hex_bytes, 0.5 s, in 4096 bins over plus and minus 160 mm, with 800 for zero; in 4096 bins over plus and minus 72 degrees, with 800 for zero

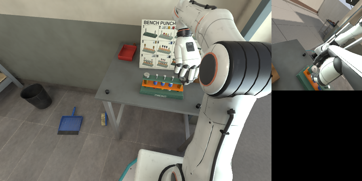R 245 460 461, -2 100 0, 18 1 -98, 33, tips 21 39 176, 34 94 178, 9 94 178, -14 58 93, -30 56 84. Base. Camera 597, 0 78 63, 100 0 0

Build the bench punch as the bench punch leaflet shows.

80A8097257F980355AC24800800800800800800800800800800800800800800800800800800
